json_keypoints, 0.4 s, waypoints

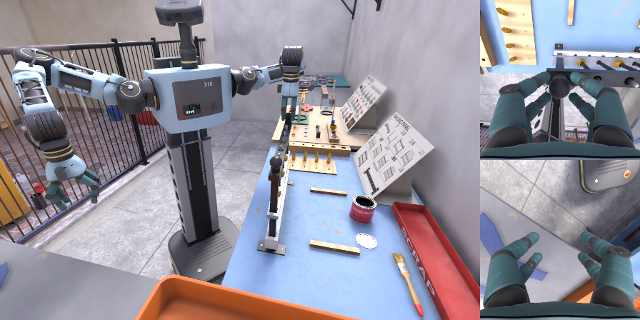R 272 -458 222, 0 0 -100, 18 98 0, 59, tips 19 -38 131, 19 37 131, -19 37 131, -19 -37 131. L 292 302 327, 0 0 -100, 70 -71 0, 28, tips 19 22 131, 19 -22 131, -19 -22 131, -19 22 131. Base. Camera 970 -341 618, -76 45 -47, 53 85 -3
{"right": {"points": [271.6, -459.0, 342.0, 264.4, -497.3, 221.8, 278.7, -419.6, 222.1], "thumb": [18.6, -37.8, 131.4], "index": [18.6, 37.4, 131.3], "middle": [-18.6, 37.4, 131.3], "ring": [-18.6, -37.5, 131.3]}, "left": {"points": [291.7, 302.1, 447.1, 308.8, 284.5, 327.2, 275.0, 319.0, 327.0], "thumb": [18.7, 22.3, 131.1], "index": [18.6, -22.2, 131.1], "middle": [-18.6, -21.8, 131.0], "ring": [-18.6, 22.5, 130.7]}, "base": [0.0, 0.0, 0.000]}

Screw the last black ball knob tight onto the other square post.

{"right": {"points": [271.5, -458.8, 342.1, 264.2, -497.2, 221.9, 278.6, -419.3, 222.3], "thumb": [18.6, -38.0, 131.4], "index": [18.6, 37.8, 131.3], "middle": [-18.6, 37.8, 131.3], "ring": [-18.6, -37.8, 131.3]}, "left": {"points": [291.3, 301.9, 447.0, 315.1, 309.5, 327.0, 268.3, 294.3, 326.9], "thumb": [18.8, 22.0, 131.2], "index": [18.6, -22.5, 130.8], "middle": [-18.6, -21.7, 131.0], "ring": [-18.6, 22.2, 130.8]}, "base": [0.1, -0.7, 0.000]}
